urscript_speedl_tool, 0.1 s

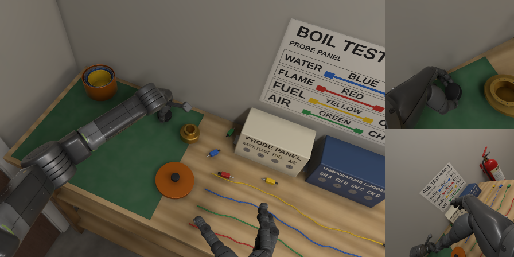R 108 529 180, -21 18 96, 98 3 21, 96, tips 15 -12 123, 21 106 124, 4 106 125, -13 107 122, -28 104 102. L -34 868 653, 0 100 0, -19 0 -98, 40, tips 15 -19 124, 25 -74 125, 5 -74 125, -10 -40 61, -21 -39 55. Base. Camera 887, 6 82 56, 100 -7 0

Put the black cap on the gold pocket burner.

speedl(in_tool([0.000, 0.000, 0.000, 0.00, 0.00, 0.00]), a=5) # right
rq_move(0) # right
set_thumb([0.000, 0.000, 0.000]) # right
set_index([0.000, 0.000, 0.000]) # right
set_middle([0.000, 0.000, 0.000]) # right
set_ring([0.000, 0.000, 0.000]) # right
set_little([0.000, 0.000, 0.000]) # right
speedl(in_tool([0.000, 0.000, 0.000, 0.00, 0.00, 0.00]), a=5) # left
rq_move(187) # left
set_thumb([0.000, 0.000, 0.000]) # left
set_index([0.000, 0.000, 0.000]) # left
set_middle([0.000, 0.000, 0.000]) # left
set_ring([0.001, 0.001, -0.011]) # left
set_little([-0.007, -0.001, -0.015]) # left
set_base([0.000, 0.000, 0.00])
